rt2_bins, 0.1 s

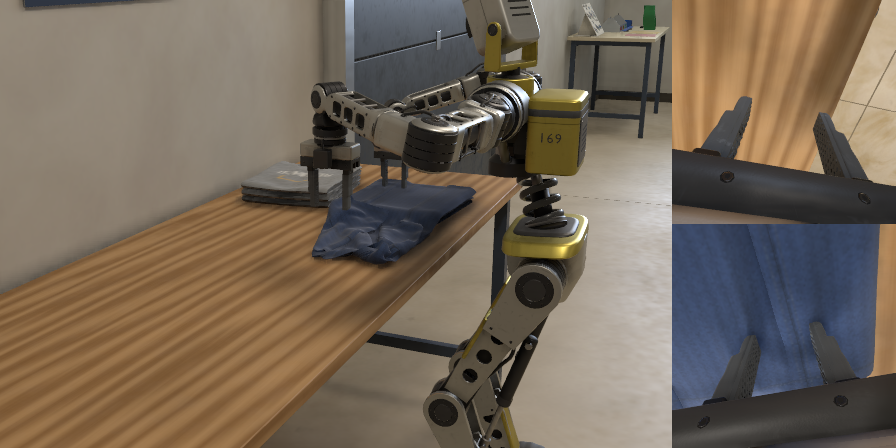R 426 -372 859, 0 0 -100, 100 -6 0, 48. L 322 373 1003, 1 1 -100, -100 6 -1, 60. Base. Camera -310 1917 1457, 36 -89 -29, -93 -37 -1

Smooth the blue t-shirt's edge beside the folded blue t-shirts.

0 129 128 128 128 128 128 156 128 128 128 128 128 128 116 128 128 128
